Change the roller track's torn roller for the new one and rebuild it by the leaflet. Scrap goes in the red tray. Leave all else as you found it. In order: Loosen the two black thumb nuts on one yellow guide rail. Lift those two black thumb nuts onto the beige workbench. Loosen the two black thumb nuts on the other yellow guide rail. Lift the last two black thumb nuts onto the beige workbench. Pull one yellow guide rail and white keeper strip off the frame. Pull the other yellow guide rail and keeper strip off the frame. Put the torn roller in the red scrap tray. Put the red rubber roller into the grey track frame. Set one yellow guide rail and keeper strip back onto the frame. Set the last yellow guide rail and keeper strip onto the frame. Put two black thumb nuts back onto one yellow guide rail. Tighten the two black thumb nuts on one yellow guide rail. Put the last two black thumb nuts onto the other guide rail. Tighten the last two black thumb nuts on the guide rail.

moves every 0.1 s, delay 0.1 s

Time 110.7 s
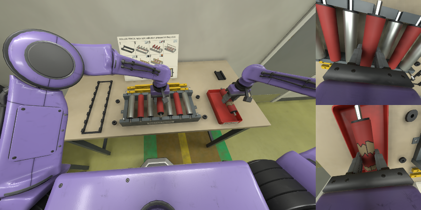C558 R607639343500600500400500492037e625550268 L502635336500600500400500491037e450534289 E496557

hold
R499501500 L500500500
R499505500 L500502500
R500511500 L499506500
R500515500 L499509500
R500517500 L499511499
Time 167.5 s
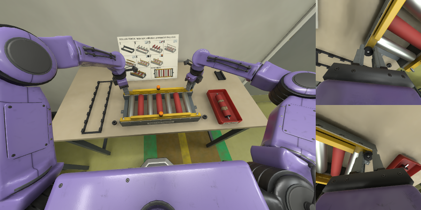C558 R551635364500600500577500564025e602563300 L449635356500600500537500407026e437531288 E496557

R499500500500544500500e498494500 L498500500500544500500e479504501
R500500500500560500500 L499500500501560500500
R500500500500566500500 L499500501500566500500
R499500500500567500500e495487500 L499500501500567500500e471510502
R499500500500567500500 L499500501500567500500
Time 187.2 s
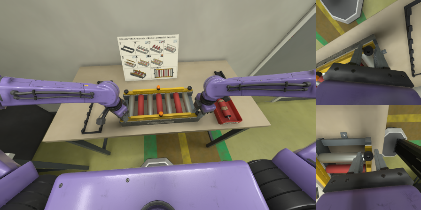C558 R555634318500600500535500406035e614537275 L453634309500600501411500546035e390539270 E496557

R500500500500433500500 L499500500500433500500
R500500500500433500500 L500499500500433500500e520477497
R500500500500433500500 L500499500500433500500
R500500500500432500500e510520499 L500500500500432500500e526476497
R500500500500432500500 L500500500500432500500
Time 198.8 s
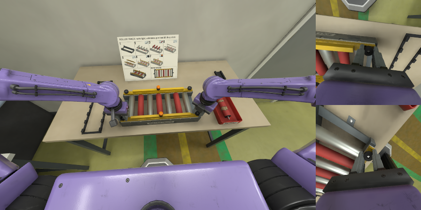C558 R555635318500600500559500419025e615540275 L453635309500600500402499520026e394534270 E496557

R499500500500568500500e482476500 L500500499500567500500e480526501
R499500500500568500500 L500500499499567500500
R499500500501568500500e477474500 L500500499499567500500
R499500500501568500500 L500500499499568500500
R499500500500568500500 L499500499499568500500e487522500
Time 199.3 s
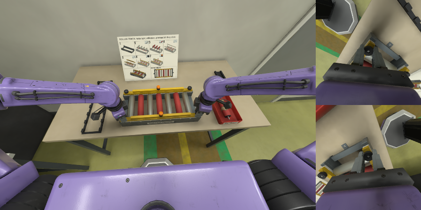C558 R555635318500600500461500408025e606529275 L453634309500600501466499594026e387544270 E496557

R499500500500567500500 L499500499499568500500
R499500500500567499500e465474500 L499500499499568500500
R500500500500568500500 L500500500499568500500
R500500500500568500500 L500500500499568500500e492518501
R500500500500568499500 L500500500500567500500
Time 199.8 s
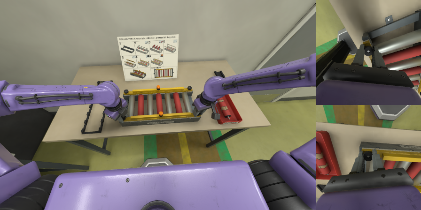C558 R555635318500600500403500476025e595520274 L453634309500600500555500583026e384551270 E496557

R500500500500567499500e460483498 L500500500500567500500
R500500500500567499500 L500500500500568500500
R500500500500567499500 L500500500500568500500
R500500500500567499500 L500500500500568500500e495515500
R500500500500568499500 L500500500500568500500
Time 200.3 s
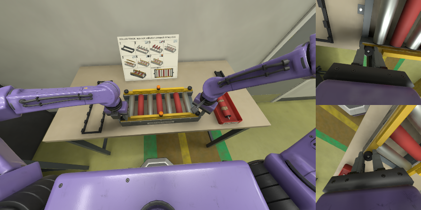C558 R555635318500600500430500571025e577512273 L453634309500600500600500495026e382557271 E496557

R500500500500567500500e465495499 L500500500500568500500
R500500500500567500500 L500500500500568500500
R500500500500567500500 L500500500500567500500
R500500500500564500500e470500498 L500500500500564500500e497512500
R500500500499545500500 L500500500500545500500
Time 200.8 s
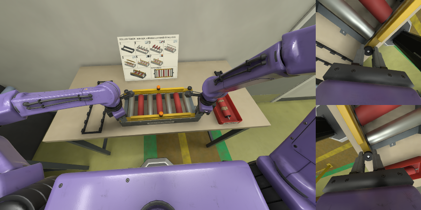C558 R555635318500600500525500597025e561510272 L453635309500600500547500412026e380563271 E496557

hold
hold
R500500500500501500500
hold
hold
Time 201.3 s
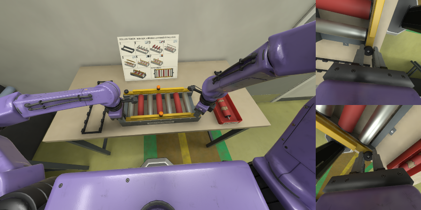C558 R555635318500600500561500580025e556510271 L453635309500600500510500400026e380565271 E496557

R500500500500500500510 L500500500500500500510
L500500500500500500509
hold
hold
R500500500500496500500 L500500500500496500500
R500500500500478500500 L501500500500478500500
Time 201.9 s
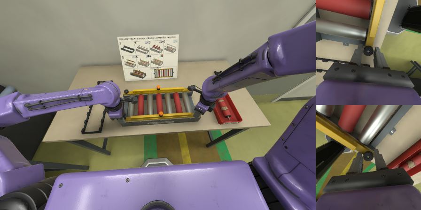C558 R555635318500600500560500580035e556510271 L453635309500600500510500400035e380565271 E496557

R500500500500457500500 L501500500500457500500
R500500500500442500500 L500500500500441500500e502491500
R500500500500436500500 L500499500500435500500
R500499499500435500500e535503502 L500499499500434500500
R500499499500435500500 L500500499500434500500
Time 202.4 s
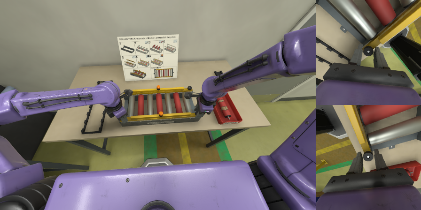C558 R555635318500600500494500600035e564510272 L453635309500600500573500431035e380562271 E496557

R500500500500435500500 L500500500500434500500e503489500
R501500500500435500500 L500500500500434500500
R500500501500435500500e537512503 L500500500500434500500
R500500500500436500500 L500500500500434500500
R500500500500436500500e539516503 L500500500500434500500e505486501
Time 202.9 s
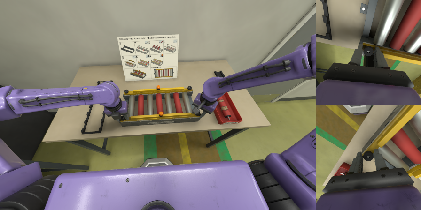C558 R555635318500600500413500549035e580513273 L453635309500600500597500525035e382556270 E496557

R500500500500436499500 L500499500500434500500
R500500500500435500500e538522502 L500499500499435500500e506486500
R500500500500435500500 L500500500499435500500
R500500500500435500500e537526501 L500500500499434500500e508484500
R500500500500436500500 L500500500500434501500
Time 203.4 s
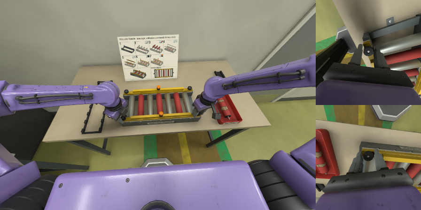C558 R555635318500600500411500454035e597521274 L453635309501600500532500595035e384550270 E496557

R500500500500436500500e530527501 L500499500500434500500e510482500
R500500500500436500500 L500500500500434500500
R500500500500435500500e525527500 L500500500500434500500e511482499
R500500500500435500500 L500500500500434500500
R500500500500435500500e520526500 L500499500500434500500e515479499
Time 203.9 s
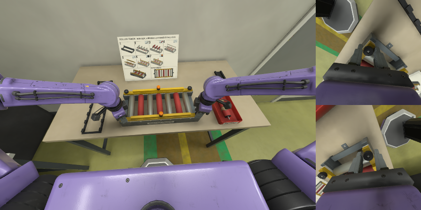C558 R555635318500600500490500400035e610533275 L453635309500600500436500577035e389541270 E496557

R500500500501435500500 L500499499500434500500
R500500500501435500500 L500500499500434500500e519477498
R500500500500435500500 L500500500500434500500
R500500500500435500500e512522500 L500500500500434500500e523477497
R500500500500435500500 L500500500500434500500
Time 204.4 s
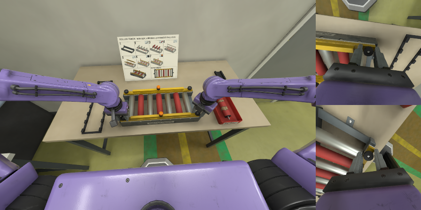C558 R555635318500600500578500437035e617543275 L453635309500600500401500487035e397531270 E496557

R500500500500435500500 L500500500500434500500e527477496
R500500500500435500500 L500499500500435500500
R500500500500435500500 L500499500500435500500
R500500500500435500500 L500500500500435500500e534479495
R500500500500435500500 L500500500500434500500
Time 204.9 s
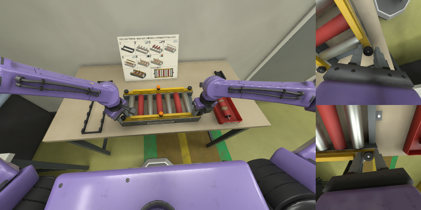C558 R555635318500600500595500531035e621550275 L453634309499600500457500410035e410520268 E496557

R500500499500439500500e506515499 L500500500500438500500
R500500499500457500500 L499499500501456500500
hold
R500500500 L500500500
hold
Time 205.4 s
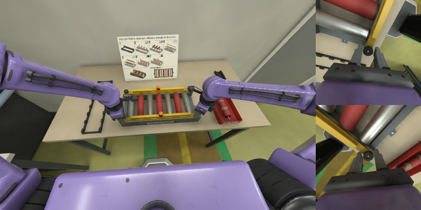C558 R555635318500600500555500584035e623555275 L453634309500600500524500403035e423514266 E496557

hold
hold
hold
hold
R501500500
hold
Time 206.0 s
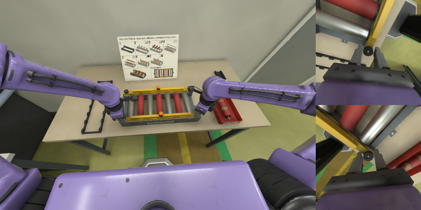C558 R555635318500600500555500584035e623555275 L453635309500600500524500403035e423514266 E496557

hold
hold
R500500500500500500465 L500500500500500500465
hold
hold
hold
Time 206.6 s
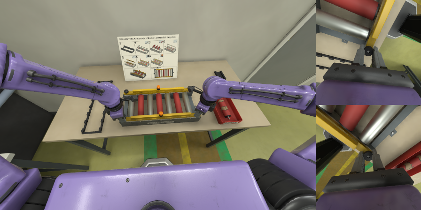C558 R555635318500600500555500584025e623555275 L453635309500600500524500403025e423514266 E496557

R500500501500503500500 L500500500500503500500
R500500501500522500500 L500500500499522500500e483506503
R500500501500544500500 L500500500499544500500
R500500501500560500500 L500500500499560500500e462518506
R500500501500566500500 L500500500499566500500
R500500501500568500500 L500500499499567500500e460524506
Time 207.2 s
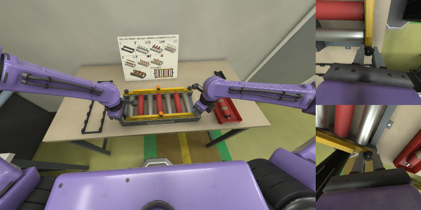C558 R555635318500600500589500546025e622552275 L453635309499600500473500404025e413519268 E496557

R500500501500568500500e494485501 L500500500499567500500
R500500501500568500500 L500500500499567500500
R500500501500568500500 L500500500499567500500e469527504
R500500501500568500500 L500500500499566500500
R500500501500568500500e488480500 L500500500499566500500e474527503
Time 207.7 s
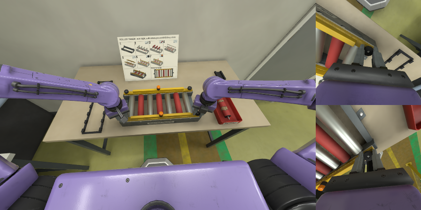C558 R555635318500600500590500457025e619546275 L453635309500600501407500464025e401528269 E496557

R501500501500567500500 L500500500499567500500
R501500501500568500500e485477500 L500500500499567500500e480526503
R501500501500568500500 L500500500499567500500
R501500501500568499500e481475500 L500500500500567501500e485524502
R501500500500567499500 L500500500500567501500
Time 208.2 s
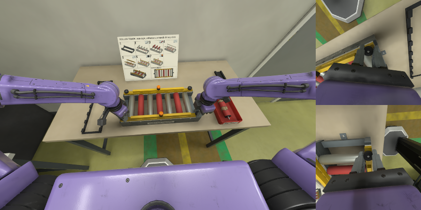C558 R555635318500600500510500401025e613537275 L453635309500600500420500560025e391539270 E496557

R501500500500568499500 L500500500500567501500
R501500500500568499500e471472500 L500500500500567500500e490519502
R501500500500568499500 L500500500500567500500
R501500500500567500500 L500500500500567500500e491519501
R501500500500567500500 L500500500500567500500
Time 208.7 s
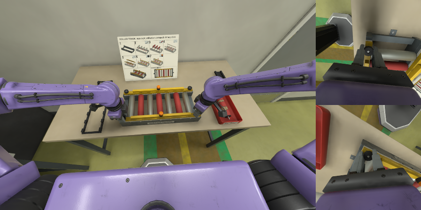C558 R555635318500600500420500440025e602525275 L453635309500600500510500600025e386548270 E496557

R501500500500567500500e463477499 L500500500500567500500e493518501
R501500500500567500500 L500500500500567500500
R501500500500567500500 L500500500500567500500
R501500500500567500500e462485498 L500500500500567500500e495515499
R500500500500566500500 L500500499500567500500
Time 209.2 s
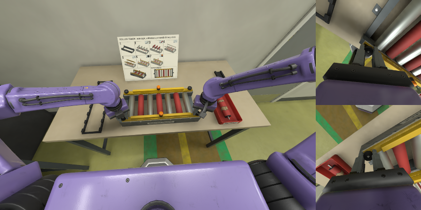C558 R555635318500600500407500537025e585515274 L453635309500600500590500544025e383555271 E496557

R500500500500566500500 L500500499500567500500
R500500500500567500500 L500500499500567500500e495514499
R500500500500567500500 L500500499500567500500
R500500500500567500500e467496499 L500500499500567500500
R500500500500563499500 L500500499500563499500
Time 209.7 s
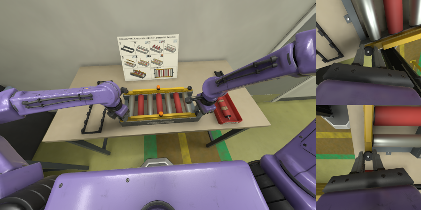C558 R555635318500600500482500598025e569510272 L453635309500600500584500446025e381561271 E496557

R500499501500545499500 L500500499500545500500
L500500499500524500500
R500499501 L500500500
L500500500500504500500
hold
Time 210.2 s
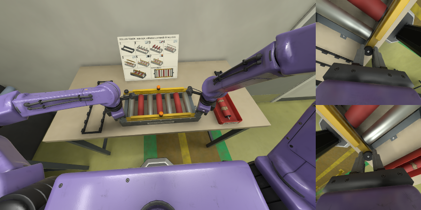C558 R555635318500600500539500592025e561510272 L453635309500600500542500409025e380563271 E496557

hold
R500499501500502500512 L500500500500502500512
hold
hold
hold
